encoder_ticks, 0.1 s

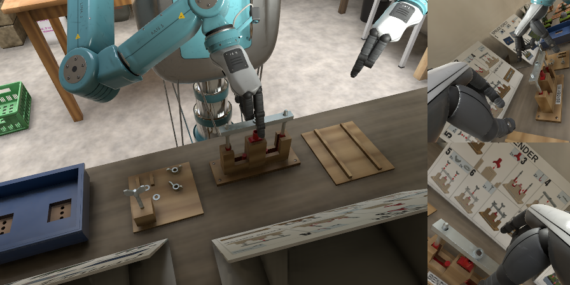R joints 56 16 -63 122 23 -105 72, 427 -7 167, 2 11 -99, 100 7 3, 71, tips 15 -12 123, 16 105 124, 6 43 75. L joints 54 83 -57 122 113 -36 -22, 402 235 207, 1 -37 -93, -66 69 -29, 11, tips 15 -29 124, 15 -65 125, 6 -44 74. Torso joints 359. Base. Camera 856 -161 565, -68 12 -72, 24 97 -6
2689,2232,1329,3434,2306,855,2866,71,15,-12,123,16,105,124,6,43,75,2662,2997,1394,3441,3336,1635,1793,11,15,-29,124,15,-65,125,6,-44,74,359,0,0,2048

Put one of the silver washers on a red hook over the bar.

2692,2235,1327,3434,2307,856,2860,65,15,-7,124,15,98,125,7,43,74,2662,2997,1394,3441,3336,1635,1794,11,16,-29,124,15,-65,125,6,-44,74,359,0,0,2048
